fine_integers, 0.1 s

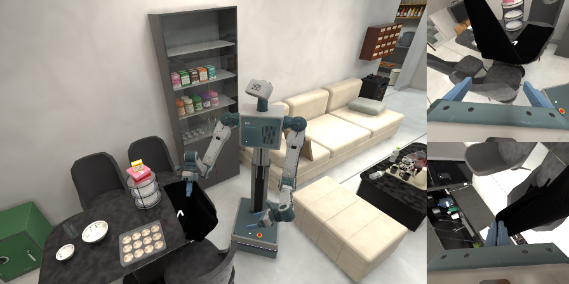R 706 -319 1280, 71 12 -69, -70 4 -71, 3. L 665 27 1099, 1 -83 -56, -94 19 -29, 110. Camera 1448 114 2162, -79 -28 -55, -28 96 -8
70633,-31927,127957,-17218,17040,-6060,263,66498,2727,109942,13696,-19560,10384,11000

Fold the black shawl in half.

70791,-32160,128092,-15487,18220,-4810,42,66492,2753,109946,13691,-19564,10393,11000
